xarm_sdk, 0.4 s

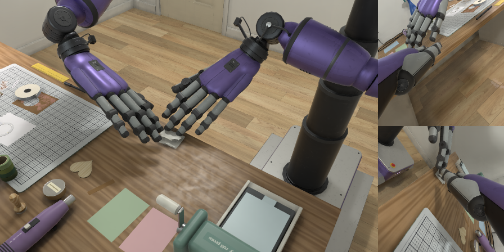R 626 -537 761, 29 11 -95, -15 99 7, 52, tips 97 182 130, 47 251 169, 7 269 178, -31 253 170, -70 215 149. L 341 -347 744, -2 -20 -98, -96 29 -4, 51, tips 97 -182 130, 47 -251 169, 7 -268 179, -31 -251 174, -69 -212 153. Camera 1086 92 1438, -61 -43 -67, -58 82 1
right.set_servo_cartesian([625.7, -536.6, 761.0, 175.8, 17.3, -172.8])
right.set_gripper_position(261)
right.move_thumb(96.8, 181.9, 129.9)
right.move_index(47.3, 250.5, 169.2)
right.move_middle(7.5, 268.8, 178.2)
right.move_ring(-30.8, 253.2, 170.3)
right.move_little(-70.0, 214.8, 149.2)
left.set_servo_cartesian([340.5, -347.4, 744.0, -177.9, -11.3, -107.3])
left.set_gripper_position(260)
left.move_thumb(96.8, -181.7, 130.1)
left.move_index(47.3, -250.6, 169.1)
left.move_middle(7.1, -268.0, 178.7)
left.move_ring(-30.9, -250.7, 174.2)
left.move_little(-68.8, -212.1, 153.3)

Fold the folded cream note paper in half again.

right.set_servo_cartesian([625.7, -536.6, 760.7, 175.9, 17.3, -172.8])
right.set_gripper_position(262)
right.move_thumb(97.1, 181.3, 130.4)
right.move_index(47.2, 250.6, 169.2)
right.move_middle(7.5, 267.9, 178.0)
right.move_ring(-31.0, 253.0, 170.0)
right.move_little(-69.2, 214.7, 149.6)
left.set_servo_cartesian([334.6, -343.2, 744.7, -178.1, -11.5, -109.1])
left.move_thumb(97.6, -181.5, 130.2)
left.move_middle(7.8, -268.3, 178.0)
left.move_ring(-30.9, -253.2, 171.2)
left.move_little(-69.7, -215.3, 149.1)
